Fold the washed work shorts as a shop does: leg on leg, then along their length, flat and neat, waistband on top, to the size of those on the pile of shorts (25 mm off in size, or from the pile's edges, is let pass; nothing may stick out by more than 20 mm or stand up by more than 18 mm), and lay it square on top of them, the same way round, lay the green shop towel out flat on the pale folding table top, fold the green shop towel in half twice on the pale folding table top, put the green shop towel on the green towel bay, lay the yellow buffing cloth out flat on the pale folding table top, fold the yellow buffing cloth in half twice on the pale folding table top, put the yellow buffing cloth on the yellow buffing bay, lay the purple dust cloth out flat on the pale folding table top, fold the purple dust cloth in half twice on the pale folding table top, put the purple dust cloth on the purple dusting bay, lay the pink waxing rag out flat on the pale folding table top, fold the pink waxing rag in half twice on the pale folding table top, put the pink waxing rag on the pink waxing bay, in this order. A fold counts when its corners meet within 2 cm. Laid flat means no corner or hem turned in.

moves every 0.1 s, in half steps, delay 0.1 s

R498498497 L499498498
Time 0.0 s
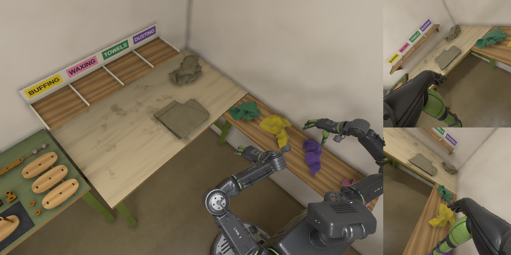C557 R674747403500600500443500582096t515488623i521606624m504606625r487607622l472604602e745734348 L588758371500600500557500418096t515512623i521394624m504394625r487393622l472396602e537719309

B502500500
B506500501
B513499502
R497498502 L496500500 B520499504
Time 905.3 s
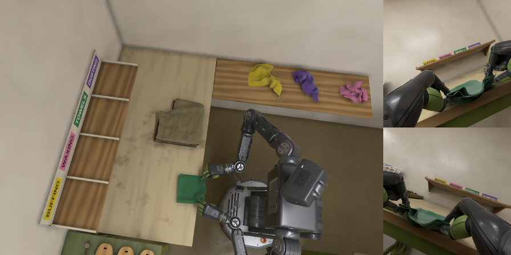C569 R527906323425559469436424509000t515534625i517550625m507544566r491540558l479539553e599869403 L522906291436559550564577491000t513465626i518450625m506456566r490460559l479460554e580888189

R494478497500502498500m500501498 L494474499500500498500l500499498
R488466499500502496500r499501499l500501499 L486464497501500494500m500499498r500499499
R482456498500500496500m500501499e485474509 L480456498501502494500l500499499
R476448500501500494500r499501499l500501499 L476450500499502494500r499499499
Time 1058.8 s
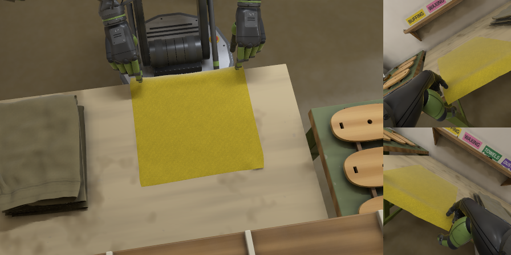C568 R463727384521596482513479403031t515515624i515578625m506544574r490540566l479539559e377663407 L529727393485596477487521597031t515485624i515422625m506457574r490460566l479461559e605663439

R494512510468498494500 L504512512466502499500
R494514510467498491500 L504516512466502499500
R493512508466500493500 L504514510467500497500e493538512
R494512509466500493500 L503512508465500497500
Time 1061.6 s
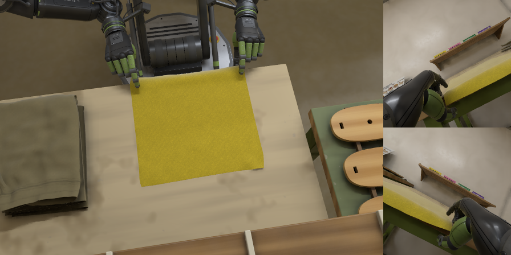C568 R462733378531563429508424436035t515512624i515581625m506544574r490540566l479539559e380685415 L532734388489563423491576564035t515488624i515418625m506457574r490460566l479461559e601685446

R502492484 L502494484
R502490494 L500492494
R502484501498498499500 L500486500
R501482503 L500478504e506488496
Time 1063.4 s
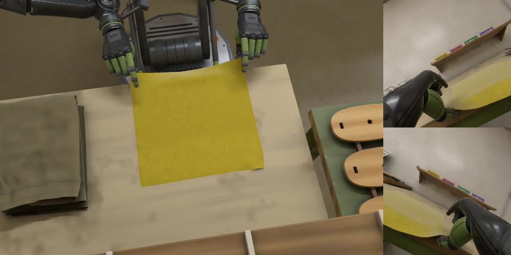C568 R462725375531563429509423436035t515512624i515581625m506544574r490540566l479539559e377680413 L532725385489563423491576564035t515488624i515419625m506457574r490460566l479461559e603680445

R500500506i500495500 L500500506i500505500
R500500506t500504500i500495500 L500500506t500496500i500505500
R500500506i500494500 L500500506t500496500i500505500
R500500506t500503500i500494500 Lt500496500i500505500
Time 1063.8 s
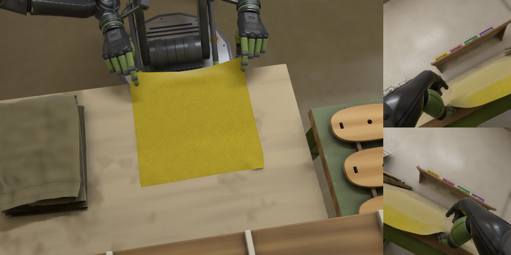C568 R462725376531563429509423436025t515519624i515574626m506544574r490540566l479539559e377680414 L532725386489563423491576564025t515481625i515426625m506457574r490460566l479461559e603680446

R500500506t500503500i500494500 L499500504t500496500i500505500
Rt500503500i500494500 L499500504t500496500i500505500
R498500506t499504500i500494500 L498500506t500495500i500505500
R498498506i500494500 Lt500495500i500505500
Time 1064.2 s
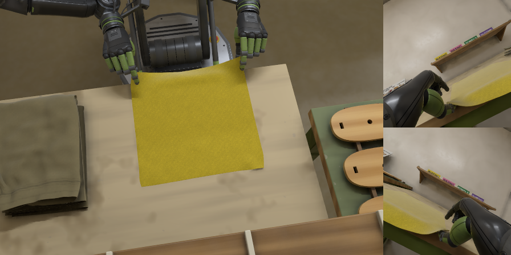C568 R462725377531563429509423436018t515522624i515567626m507544574r490540566l479539559e377681414 L532725387489563423491576564017t515476625i515431625m506457574r490460566l479461559e603680446

R498498506t500504500i501494500 L500500504t500495500i500505500
R498500506t500504500i501494500 L500500504t500495500i500505500
R498500506i501494500 L500500504t500495500i500505500
R498500506t500504500i500494500 L500500504t500495500i501505500
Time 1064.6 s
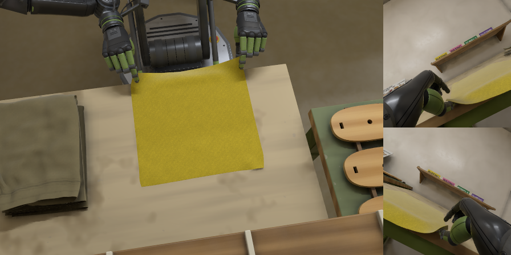C568 R462725378531563429509423436010t515526624i516559626m507544574r490540566l479539559e377681414 L532726387489563423491576564008t515470625i515437626m506457574r490460566l479461559e603681446

R500500506t500504500i500494500 L500500506t500495500i501506500
R500502506t500504500i501494499 Lt500495500i501506500
R500502506t500504500i501493498 L500500504t500495500i500506500
R500500504t500504500 Lt500495500i501506500
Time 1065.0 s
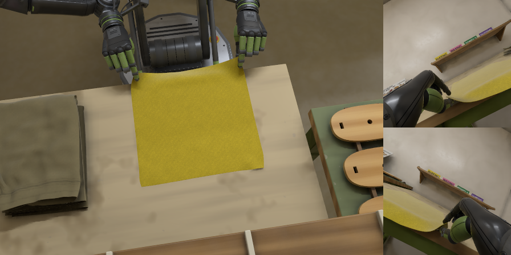C568 R461726379531563429509423436001t515531624i517551625m506544574r490540566l479539559e377682415 L532726388489563423491576564000t515464625i516445626m506457574r490460566l479461559e603681446

Rt500504500 Lt500495500i501506499
Rt500505500i500499500 Lt500494499i501506498
Rt500505500 Lt500492499
Rt500505500 Lt500494498i500504499
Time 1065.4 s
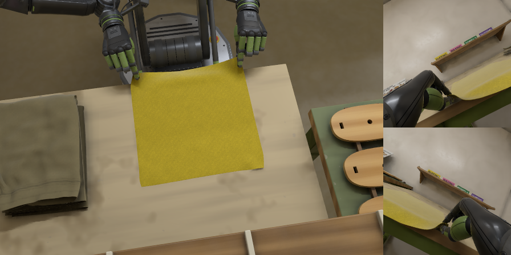C568 R461726379531563429509423436000t515535625i517550625m506544574r490540566l479539559e377682415 L532726388489563423491576564000t515462625i517448626m506457574r490460566l479461559e603681446

Rt500506500i500499500 Lt500488496i501509497m500500499r500500498l500500499
Rt500507499i500501500 Lt501483495i502513495m500500497r500500497l500500497
Rt500508499 Lt501482494i502515494r500500497
Rt500509499 L499498502i503515494m500500497r500500497l500500497
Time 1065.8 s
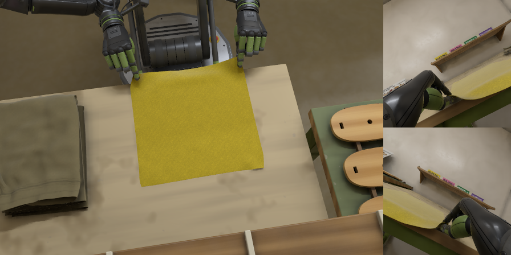C568 R461726379531563429509423436000t515537625i517551626m506544574r490540566l479539559e377682415 L532726388489563423491576564000t515461625i516448626m506457572r490460564l479461558e603681446

Rt501508498i501494498 Lm500500497r500500497
Rt501512496i502489496m500500498r500500498l500500498 Lm500500497r500500497l501499498
Rt502517494i503485494m500500497r500500497 Lm500500497r500500497l501499498
Rm500500497r500500497l501500497 Lm500500497l500499498
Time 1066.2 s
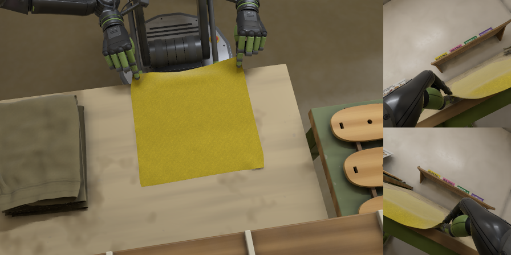C568 R462726379531563429509423436000t515539626i518549625m506544573r490541565l479539558e377682415 L532726388489563423491576564000t516460625i520448626m506457568r490460561l479460555e603681446

Rm500500497r500500497 Lm500500497r500499497l500500498
Rm500500497r500500497l501501497 Lm500500497l500500498
Rm500500497r500500497 Lt500485495l500499498
Rm500500497r500500497l500500498 Lm500499498r499499499
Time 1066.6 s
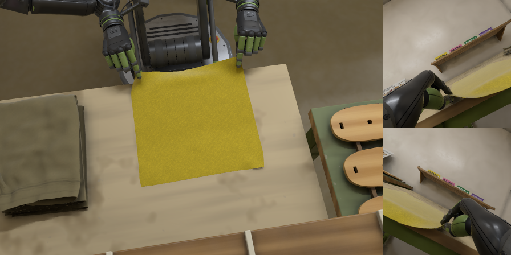C568 R461726379531563429509423436000t512543624i522547625m507544569r490540561l479540555e377682415 L532726388489563423491576564000t516460625i520448626m507457565r490459557l479459552e603681446

Rm500500497r500501497l500500498
Rm500500497l500500498 Lm500499499r500499499
Rm500500497r500501498l500501498 Lr500499499
Rt505511496m500500497r500501498 Lr500498499
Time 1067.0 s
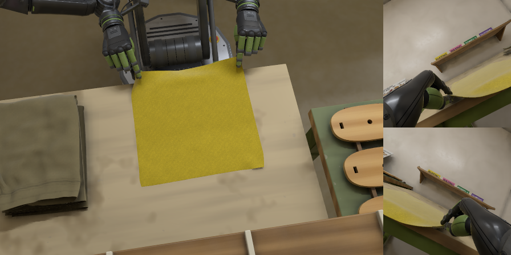C568 R461726379531563429509423436000t511544624i522547624m507544565r490541558l479540553e377682415 L532726388489563423491576564000t516460625i520448626m506455563r490458557l478458551e603681446

Rm500501498l500501499
Rr500501499l500501499
Rr499501499
hold
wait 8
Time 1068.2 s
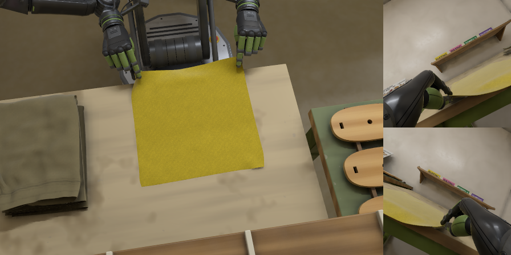C568 R461726379531563429509423436000t510546623i522546624m507545563r490543556l478541551e377682415 L532726388489563423491576564000t514459625i520448626m506455563r490457556l478458551e603681446

hold
hold
hold
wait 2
R500496500502500501500 L500496500
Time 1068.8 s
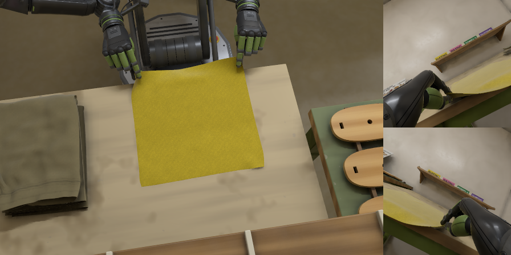C568 R461726379531563429509423436000t510546623i522546624m507545563r490543556l478541551e377682415 L532726388489563423491576564000t513459625i520448626m506455563r490457556l478458551e603681446

R500488496504500501500 L501486498504500500500
R502476490508502501500 L500474494508500501500
R502464484512502503500e492468488 L502464486513500501500e511468494
R503458477516500504500 L502456479514498502500
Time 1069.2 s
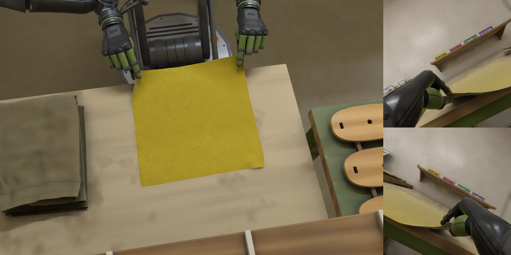C568 R462722377530567432509427432000t510546623i522546624m507545563r490543556l478541551e376678414 L532722387489567427491573568000t513459625i520448626m506455563r490457556l478458551e605677446

R504452469520500504500 L502450473519498501500
R503448465523500503500 L502450468523500503500
R505448461524500503500 L502448462526500504500e512442487
R505450457526500504500 L502448458526500504500
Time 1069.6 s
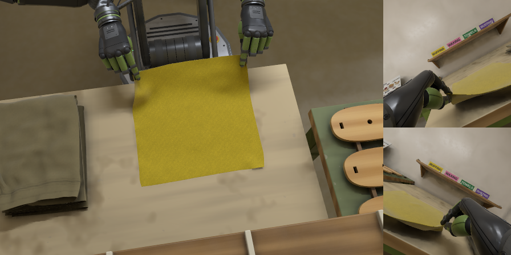C568 R463712369528578444511440421000t510546623i522546624m507545563r490543556l478541551e373667412 L532712380488578439489560579000t512458625i520449626m506455563r490457556l478458551e607667444

R506454453528500505500e499434482 L506450453526500504500
R504460452529500503500 L509458452529500503500
R505468450529500503500 L512466449529500503500
R503476450528500505500 L511474446528500505500e493450480
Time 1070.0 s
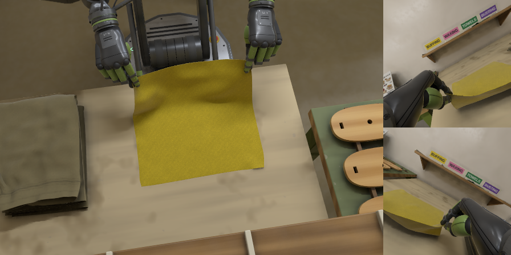C568 R464704359526589462513458410000t510546623i522546624m507545563r490543556l478541551e374654408 L534704369486589456488542590000t511458624i520449626m506455563r490457556l478458551e608655441

R505478446528500505500 L509478445528500505500
R506480442529502503500 L507482445531500504500
R508484443531502504500 L506486442531500504500
R511488442530500506500e538458470 L508488438528500505500
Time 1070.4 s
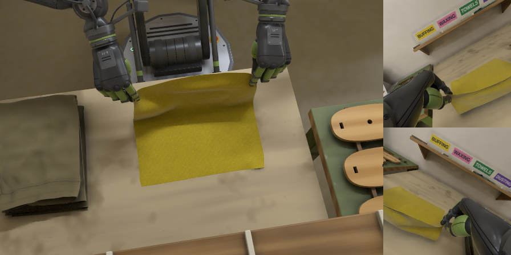C568 R465701349523595480513476404000t510546623i522546624m507545563r490543556l478541551e377648405 L535701359483595474487524596000t511458624i520449626m506455563r490457556l478458551e606648436

R512496444526500504500 L509498441526500504500
R510506444524500503500 L509510445526500504500
R509520445525500502500 L506520448524500503500e462490456
R507528445525500502500 L506524448524498503500
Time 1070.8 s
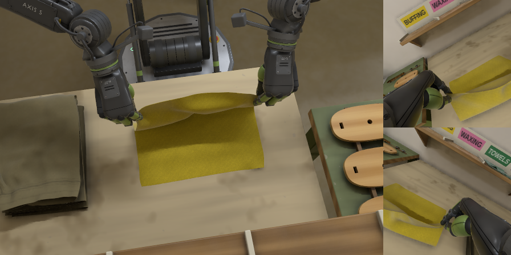C568 R467702336520598500514497401000t510546623i522546624m507545563r490543556l478541551e386641398 L537702347480598494487503599000t511458624i520449626m506455563r490457556l478458551e599643428

R504534448524500503500 L507528451524498503500
R503532450522500505500e560512470 L505532455523500503500
R504538458518502503500 L506538459518500503500
R504540463514502502500 L506540464514500502500
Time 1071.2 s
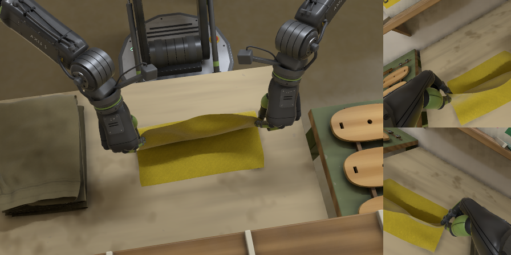C568 R468711324518596519514517402000t510546623i522546624m507545563r490543556l478541551e400645391 L538710335477596513487483598000t510458624i520450625m506455563r490457556l478458551e588645417

R504540469512500503500 L506542468511500500500
R503536471510500502500 L506540474508500501500
R505530478506500500500 L503534482508500501500
R503526486504500501500 L501526487506498500500
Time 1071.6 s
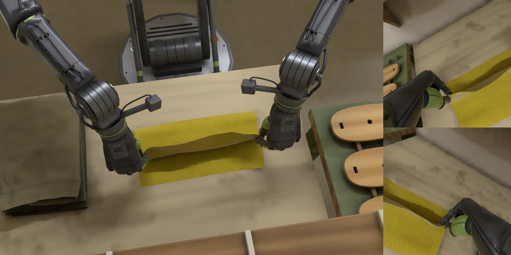C568 R469718318517595527514525404000t510546623i522546624m507545563r490543556l478541551e408650388 L540718330476595521487476596000t510457624i520450625m506455563r490457556l478458551e582650412

R502514494 L499512493
R500502500
R499496502500502500500
hold
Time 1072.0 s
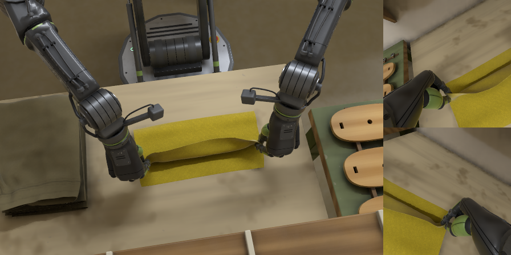C568 R470721317516595528514526404000t510546623i522546624m507545563r490543556l478541551e412653387 L539721328476594522487474596000t510457624i520450625m506455563r490457556l478458551e578653410

R499498502500500500500
hold
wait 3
R500496504 L500496504
hold
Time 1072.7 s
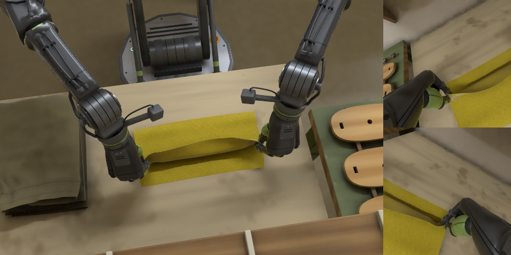C568 R470721317517594528513526404000t510546623i522546624m507545563r490543556l478541551e412653387 L539721328476595522487474596000t509457624i520451625m506455563r490457556l478458551e578653410

R499496504 L500496504
hold
hold
hold
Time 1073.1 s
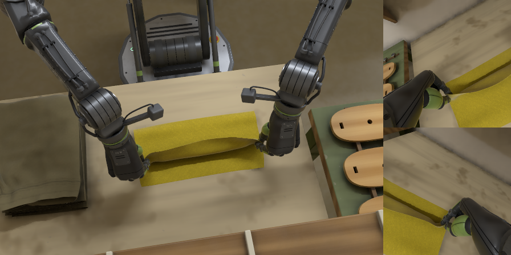C568 R469721317516594528513526404000t510546623i522546624m507545563r490543556l478541551e412653387 L539720328476595522487474596000t509457624i520451625m506455563r490457556l478458551e579653410

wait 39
L499498502
R497498501 L502500501502500501500
R495498502502500501500 L504500500
R495498502503500499500 L505500498502502501500
R496496500503500499500 L505500498504500501500
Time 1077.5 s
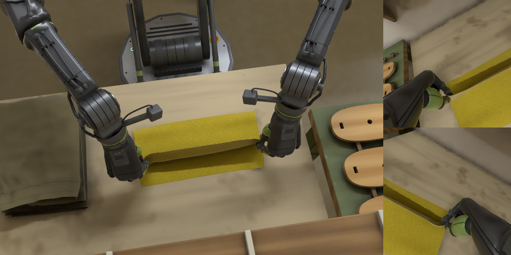C568 R469721317516594529513527405000t510546623i522546624m507545563r490543556l478541551e412653387 L540721328476594523487473595000t509457624i520451625m506455563r490457556l478458551e578653410

R494496500 L505500498
R495498502502500501500 L503500499503500499500
L502500501
R497498503502500501500 L502498501500500500500
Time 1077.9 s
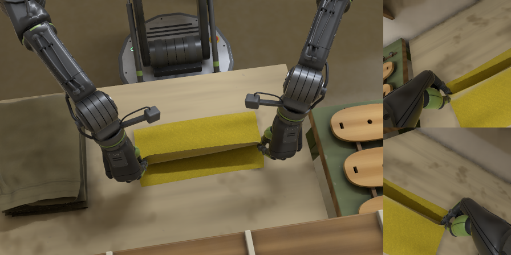C568 R468721317517594531513529405000t510546623i522546624m507545563r490543556l478541551e412654387 L541721327476594526487471595000t509457624i520451625m506455563r490457556l478458551e576654409

hold
hold
hold
R498498499 L502500501
R499500497 L503502499
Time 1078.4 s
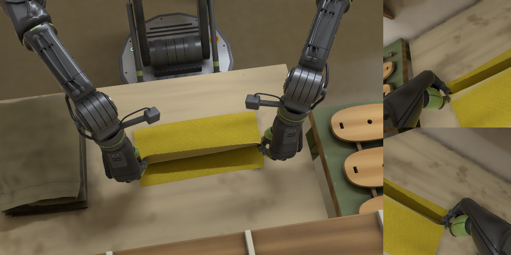C568 R468721317516594531513529405000t510546623i522546624m507545563r490543556l478541551e413654387 L541722327475594525487471595000t509457624i520451625m506455563r490457556l478458551e576654409

R500506496 L501504496
R500508494 L502506494
R500508494 L501508492
R501508492 L501510492
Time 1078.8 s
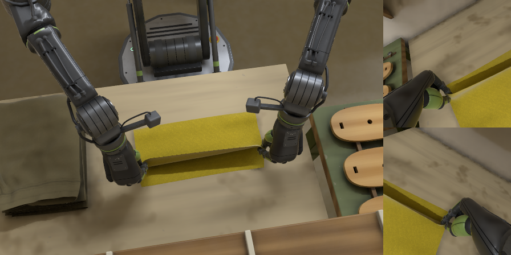C568 R468723315516594531513529405000t510546623i522546624m507545563r490543556l478541551e416655386 L541723325475594525487471595000t509457624i520451625m506455563r490457556l478458551e573656408

R501508492 L503510493
R502508494 L502508494
R501506496 L504504495
R501502498 L503502497
